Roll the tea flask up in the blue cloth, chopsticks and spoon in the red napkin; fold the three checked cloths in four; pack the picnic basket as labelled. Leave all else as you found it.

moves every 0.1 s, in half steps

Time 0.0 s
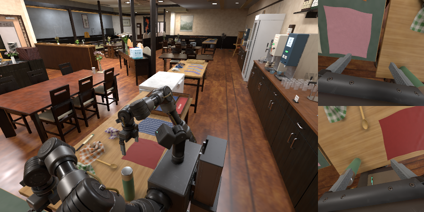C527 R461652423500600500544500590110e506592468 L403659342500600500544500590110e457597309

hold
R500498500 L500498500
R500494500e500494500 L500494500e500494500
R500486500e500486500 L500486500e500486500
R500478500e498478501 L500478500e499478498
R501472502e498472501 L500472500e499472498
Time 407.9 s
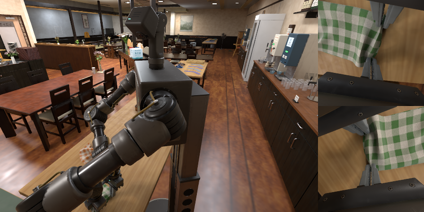C527 R437709391488598485419500559005e410616448 L421710372486598511579518441004e429604313

L496506501500498500497
L497506499
hold
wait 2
R498504501 L499502498499500498500
R498498501502500499500 L501496497498500494500
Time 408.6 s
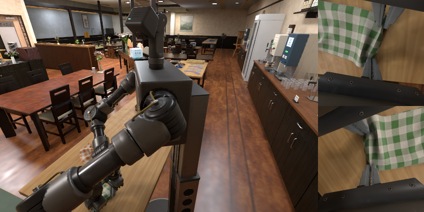C527 R437709391488598485419499559005e410616448 L421709372486598511579518442002e429604313

R498488501502500496500 L501490497497500492500
R500480500502500496500 L502484496498502489500
R503476501503500498500 L505480497497502488500e484476508
R504478499505500497500 L505478497497500488500e483474511
R502482499 L503480498497500492500
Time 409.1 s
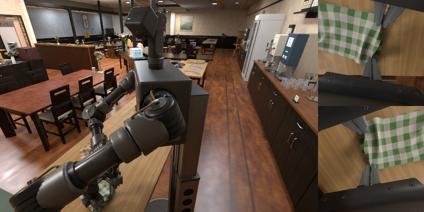C527 R437705391491599487419500559005e408614447 L422705372494599509580510441002e426599314

R500488500503500498500 L502486499498500494500
R500494500 L500492500
hold
hold
hold
L505510497497500499500
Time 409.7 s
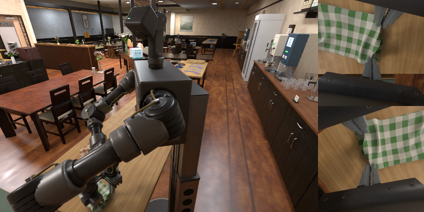C527 R437703391492599489419500559005e408613446 L422703372497600508580507441002e425598315

L508518494494500502500
L512522492492500503500
L510518493492500503515
L508512494496500501514
L506506498498500501530
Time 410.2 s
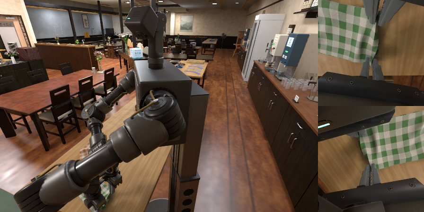C527 R437703391492599489419500559005e408613446 L424707370496600503580505441016e425601317

L504504499
L504504502500500500500
L503504501
L501506502
L500508500
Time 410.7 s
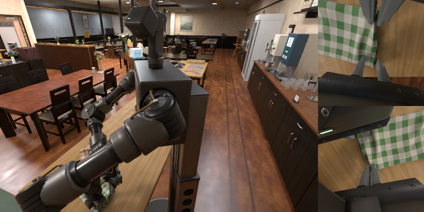C527 R437703391492599489419500559005e408613446 L425708370496600503580505441032e426602317

L500508500
L500508500
L500508500500500500497
L498506501500500500506
L497506502500500500492
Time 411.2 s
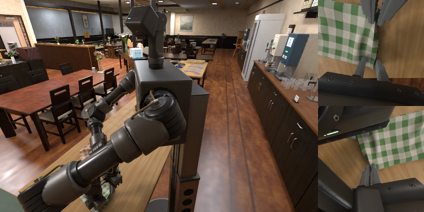C527 R437703391492599489419500559005e408613446 L425710370496600503580505441028e426603318

L495506503501500502500
L497506502502500503497
L497506502
L497506502503500501496
L497506502503500501500
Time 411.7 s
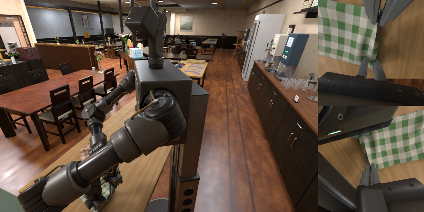C527 R437703391492599489419500559005e408613446 L424710371495600504580507441018e426603318

L497506502501500502494
L496506505502500503500
L496506505504500502497
L495506503504500502500
L495506503502500503497
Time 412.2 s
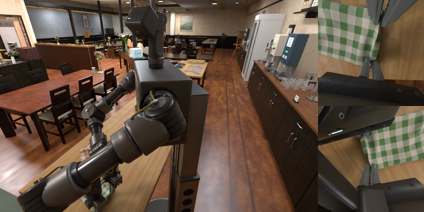C527 R437703391492599489419500559005e408613446 L423710372492600506580510441004e426603317

R500500500 L495506503
L497506502501500502497
L497506502
hold
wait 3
R498500501 L498498501501500497500
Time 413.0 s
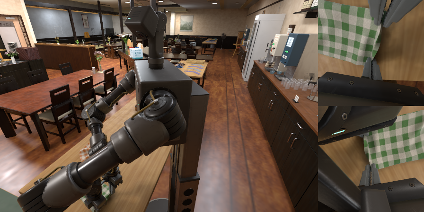C527 R437703391492599489419500559005e408613446 L423710372491599506580511441003e427603317

R497498502 L498490501501500494500
L497476502500500493500
R495494503 L497464502499500491500
R490484507 L493456504496500491500
R482470512499500503500 L488452511496500491500e475460520
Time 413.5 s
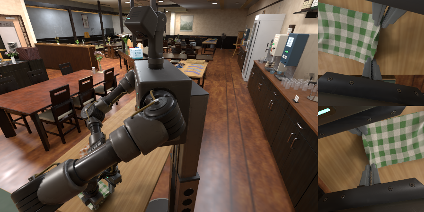C527 R436702392492599489419500559005e407612447 L422703372497600506580505441003e424598317

R472460516501500504500 L478450517e472458524
R467454520 L471452522
R467456522501500502500 L470458523501500497500
R465460524501500502500e472460519 L468462524502500499500
R464468525501500502500e471454517 L465468526503500501500
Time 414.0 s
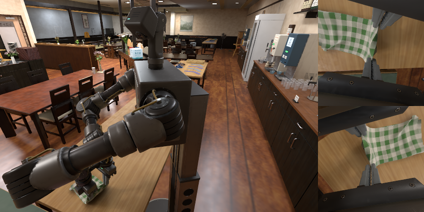C527 R428691397489599489419498559005e400604451 L415692378500600505581503441003e418589322

R463474528501500502500e471450517 L462474526503500501500
R461478529e474458525 L459478528
R458482531501500502500 L455482530
R458488531501500502500 L456488532501500502500
R456492532 L455494530
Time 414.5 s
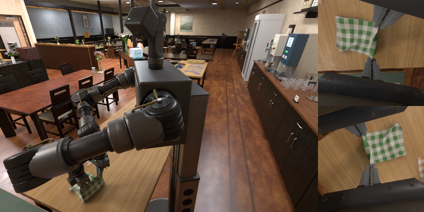C527 R417685404488599490419496559005e394594458 L404686385500600507581504441003e415585329

R456498532501500502500 L457498529502500503500
R455502530 L455502530
R457508529 L457506529
R458514531499500503500e500508546 L460512530501500502500
R461518531 L461516529
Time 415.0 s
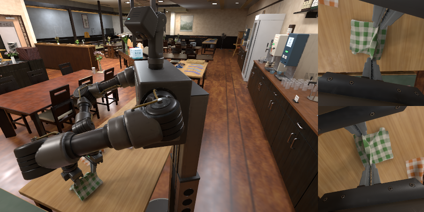C527 R406687412486599490419495559005e392593470 L393687392499600508580506441003e414586339

R464522532501500502500 L465520526
R466524528501500502500 L466522525501500502500
R470528523 L470524523502500503500
R474528518499500503500 L474526518
R475530517 L478530515
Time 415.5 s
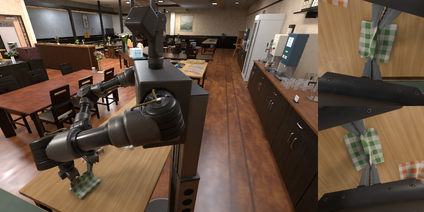C527 R397693419485598491419493559005e392596478 L384693398498600509580507441003e415590350

R478532515501500502500 L480532513499500503500
R483536514501500502500 L483534511
R488536508 L487534506501500502500
R491536504 L492536503501500502500
R495532503501500502500 L494532502
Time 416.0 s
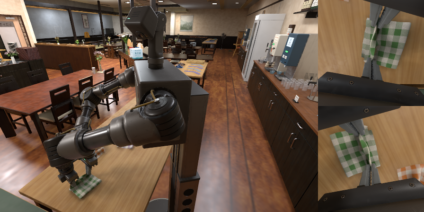C527 R393702421484598491419492559005e395601480 L380702401497600509580508441003e418597359

R498524504 L495524503501500502500
R499512503e501502497
hold
hold
hold
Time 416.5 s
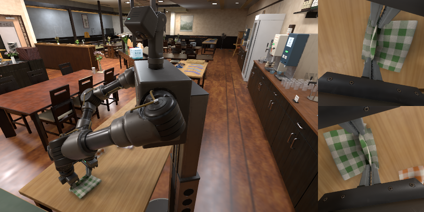C527 R393705422483598491419491559005e395602479 L380705401496599510580509441003e419599361

hold
hold
R500500500501500502503 L500502500501500502514
R498500501502500503508 L498502501502500503510
R497502502503500505500 L497502502503500505500
R495502503503500505513 L498500504503500505505
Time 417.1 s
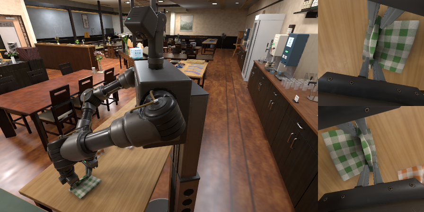C527 R392706422481598493420488558019e395602478 L379706402494599511580512441013e419600359

R495502503504500507500 L497500502504500507500
R496500505504500507500 L495500506506500505508
R493500507504500507500 L490500507506500505500
R485500510504500507503 L490500510504500507500
R478500515506500508500 L483500514506500508500
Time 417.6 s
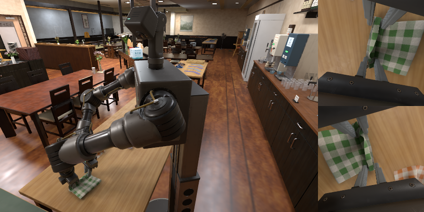C527 R389706424475597497421481558022e395603477 L377706403488598515579519442021e419600356

R476498519506500508503 L478500517506500508504
R482494517504500507500 L478496515504500507500
R486490515505500504500 L483488511503500505503
R491482508 L488480508
R496474505501500502505 L494474502
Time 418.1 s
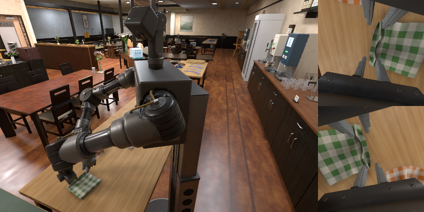C527 R386703427471596500421476557030e395601478 L373703406484597518578524442028e419600357

R506468501499502498500 L500468493499500498500
R516464499497502495503e490476510 L505462487498500497505
R525458495494500492500e489472512 L511456478496500493500e481458476
R530456494494500492500e490474517 L515454473493500490500
R528462495494500492500e493480514 L514460474493500490500
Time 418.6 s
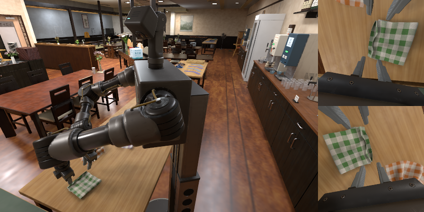C527 R391693427476597496421482558033e392595481 L375693401489598515579518442033e415591351

R521472495496500493500e492484510 L512472482494500492500
R509484496 L506486491
R502494499499500498500
hold
hold
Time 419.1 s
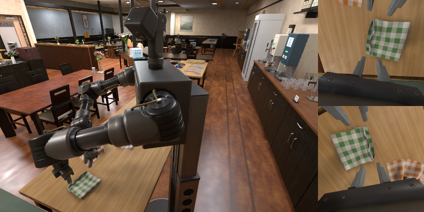C527 R393690426478597495420485559033e391593482 L376690400491599513580515441033e414588350

hold
R514520481497500495488 L519520497498500494488
R525540462493500490476 L538542491498500487476
R530552451491500487500 L547556490496500483500
R526548453489500488500 L543552492496502483500
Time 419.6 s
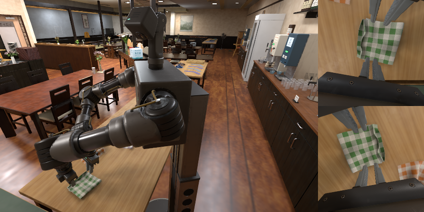C527 R397698419485598490420494559012e393599479 L383698398500599511580507441007e415593352

R517538472 L529538497
R508526490 L511526498499500496500
R502520499 L500518500
R502520499 L500518500
R500520500 L500518500
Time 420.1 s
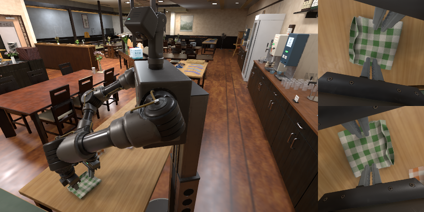C527 R399705417487598488419496559008e396604477 L385705398504599511580504441007e418598356

R500518500e504506495 L500520500
R500518500e504504495 L500518500
R498518501500500500510 L501516502500500500511
R498512504 L498512504
R493504504500500500519 L492504506498500501521
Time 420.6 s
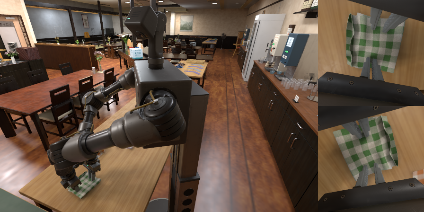C527 R399709417487598488419496559018e397606477 L385709398504599511580504441007e420601360

R490498507 L490500507
R488498508500500500510 L490500507500500500531
R490498507 L490500507
R490500507500500500510 L490500507500500500534
R492500506 L491498508
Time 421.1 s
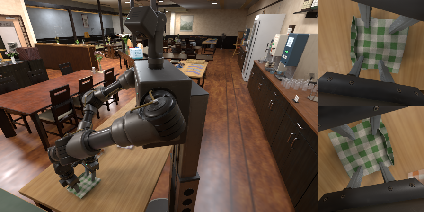C527 R396709418487598488419496559048e397605478 L382709400504599511580503441043e421602365

R492500506500500500510 L491498508500500500515
R492498506 L492500506
R490500507500500500510 L492500506501500502510
R490500507 L489500505
R492500506 L490500507
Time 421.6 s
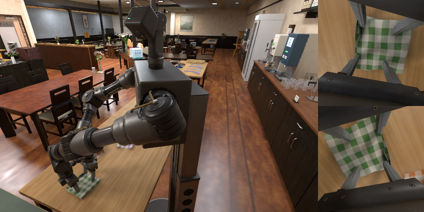C527 R393709420487598488419496559068e397605480 L380709402503599511580504441068e422603370

R496500505 L495500506e505500518
R498500504 Le498494504
R499500503500500500510 L498500501500500500510e494492499
R497500502 L495500503
R493498504 L493496504
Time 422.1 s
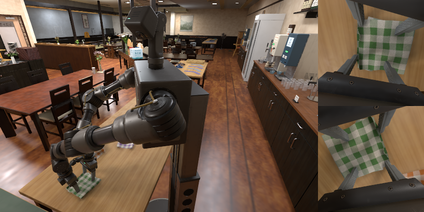C527 R392709421487598488419496559078e396604480 L379708403503599511580504441078e423602373

R495484503 L495484503
R498468501 L496468501
R500458500 L499458498e476470465
R499460498 L500458500e480476467
R500474500 L502474499
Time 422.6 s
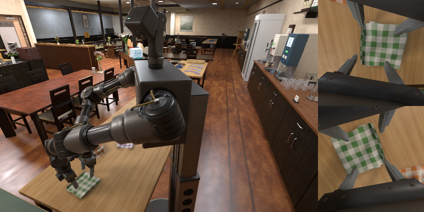C527 R392701421487598488419496559078e394600483 L378701403503599511581504441078e419597367

L500490500
hold
hold
hold
R502488499 L502486499
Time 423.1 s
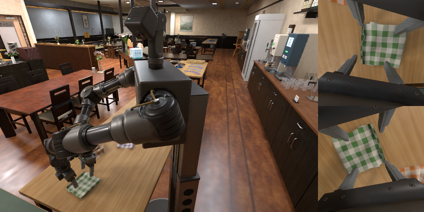C527 R392700422487598488419496559078e394599483 L378700403503599511580504441078e418596366

R500476500500500500497e491480501 L502474499500500500497
R494468502500498500507 L499466498500492500507
R489470502502494499504 L501468497499484498504
R481478503502490499500 L502478496499474498500
R472486505502488499490 L503488493499466498504
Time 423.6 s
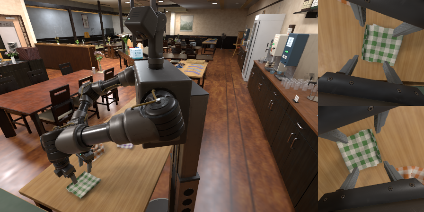C527 R389693422488599488417496555068e392594483 L378693403502599511588503452068e416591360

R472492505503488498500 L504494492499462498500
R473492504503488498500 L502494492498462497497
R472492502503488498500 L503494493498462497500
R471494503503488498494 L503494493497462499497
R473494504504488499500 L504494492497462499500
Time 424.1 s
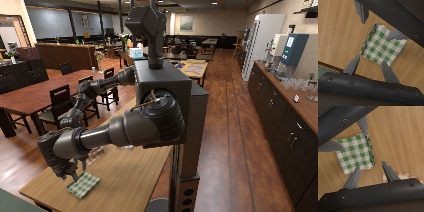C527 R381691423491599490411497545062e390590482 L379691401500600509599501485062e416593356

R473494504503488501497 L503496493499464498497
R473494504502486499500 L503496493499464498500
R472494505503486498497 L503494493499462498497
R470494506503488498500 L502494492498462497500
R472492505502488499497 L503494493498462497497
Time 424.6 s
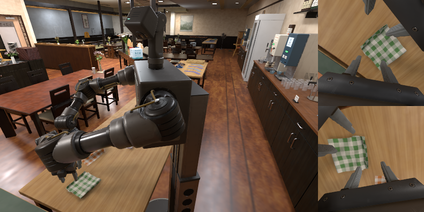C527 R374690424494599492406497535053e389588480 L379690399499600508598499519053e416594352

R472492505502488499500e494482487 L503494493497462499500
R472492505504488499497 L503494493497462499497
R472494505504488499500 L504494492499462498500
R472494505503488498497 L506494491499464498496
R472494505503486498500 L504494492499464498500
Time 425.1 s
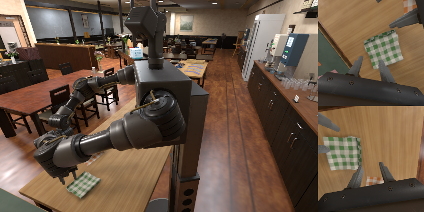C527 R367688425496600494403497524047e388584477 L380688397498600506586499550046e417596350

R471494503502486499496 L503494493498462497497
R472494505503488501500 L503494493498462497500
R472494505504488499497 L504494495497462499497e499498498
R472494505503488498500 L504496495497462499500
R471494503503488498497 L503494493499462498497
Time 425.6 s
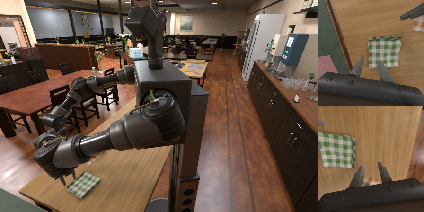C527 R360687426497600496401498513040e388582472 L381687396498600503567499574040e417597349

R472494505502488499500 L502494492499462498500
R473494504503486501497 L503494493499462498497e499498498
R471494507504486499500 L504494492498462497500e496490498
R472494505503488498497 L504492492497464499497e493486497
R473494504503488498500 L504494492497464499500e495486496
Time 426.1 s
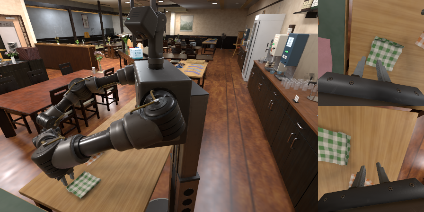C527 R353686427499600498400499502031e388581465 L382685394499600501538499592031e417596348

R475492502502488499500 L504494492499464498500e495486496
R479494502503490501500 L504496492499470498500e496490498
R484496501503492501500 L504496495499478498500e497492499
R491498501 L502498499499488498500e498494501
L500498500
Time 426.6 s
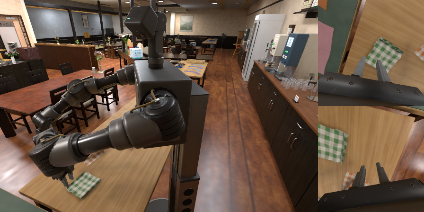C527 R348684428500600500400500494031e389581460 L383684392500600500515500599031e416593347

hold
hold
hold
B500500496
B500500485
B500500469
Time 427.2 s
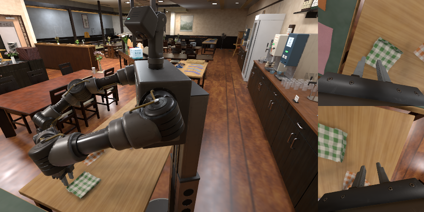C527 R348684430500600500400500496031e390581462 L382684394500600500517500599031e414593349

R499500506 L501500504 B500500453
L500500507 B500500442
R500500507 B500500434
B500500431
B500500432
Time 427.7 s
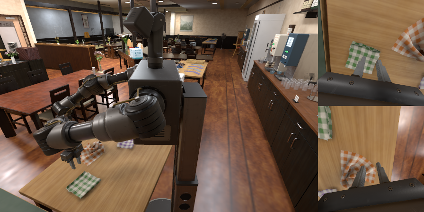C527 R355684466500600500402500517031e403581487 L380685423500600500538500592031e402593372

L502498499 B500500439
B500500449
B500500461
R501500497 B500500477
R499500496 L499500496
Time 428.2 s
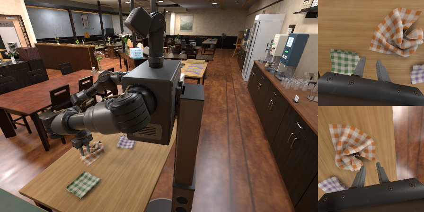C527 R365684492500600500406500534031e416581504 L383684446500600499553501585031e396593391

R497498492500500500500 L497500492
R498498494 L498500494
hold
hold
hold
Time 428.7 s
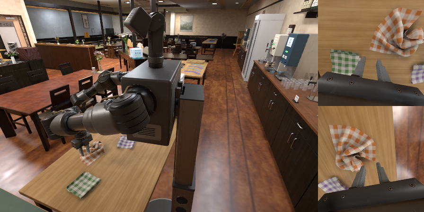C527 R365684491500600500406500534031e416581504 L383684444500600500553500585031e396593390

hold
hold
hold
R500508500e500508500 L500508500e500508500
R501522502e500522500 L501522502e500522500
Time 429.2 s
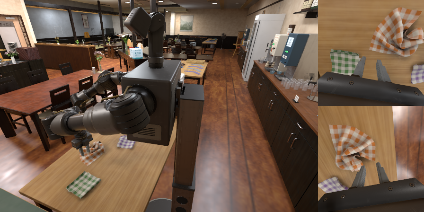C527 R365685491500600500406500534031e416582504 L383685445500600500553500585031e396594390

R501540502e501540497 L501540502e500538500
R500550500e501550497 L500550500e503546501
R499554498e501554494 L499554498e503550501
R499548498e501546497 L499548498e501546502
R502536499e499536503 L500536500e499540498
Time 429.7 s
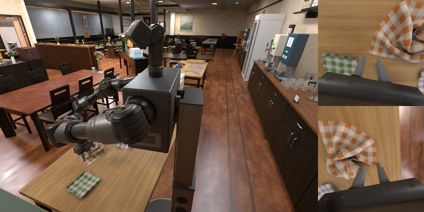C527 R365696491500600500406500534031e416594503 L383696445500600500553500585031e396605391

R500518500e498520508 L500518500e495526496
hold
hold
R502498499
hold
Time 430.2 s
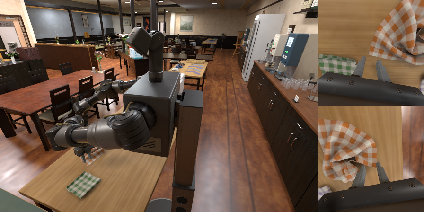C527 R365699491500600500406500534031e416596504 L383699445500600500553500585031e396608390

hold
R491506497500508500503 L495504506
R482510491500516500497 L488510511500500500503
R477516484500522500500 L483512511
R477518484500520500500 L485514510
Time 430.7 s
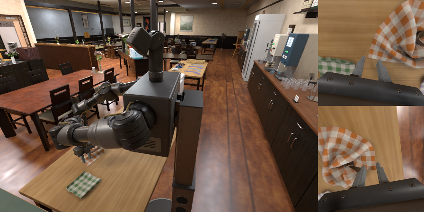C527 R362701489500600500410500543028e416600497 L381701446500600500553500585034e397608393

R486522490500512500500 L490514507500500500496
R494524495 L497516502
R500528500 L499516503
R500526500 L501516502
R503518505 L500514500
